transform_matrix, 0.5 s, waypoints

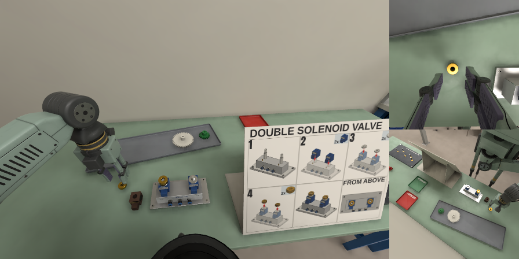R 487 254 73, 0 -1 -100, 10 -99 1, 40. Base. Camera 241 1 474, 77 1 -64, 1 -100 0
matrix: 0.995 0.103 -0.002 0.487 0.103 -0.995 -0.011 0.254 -0.004 0.011 -1.000 0.073; gripper: 0.040
base: 0.000 0.000 0.000

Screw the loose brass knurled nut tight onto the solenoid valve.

matrix: 0.994 0.109 -0.001 0.487 0.109 -0.994 -0.002 0.258 -0.001 0.002 -1.000 0.052
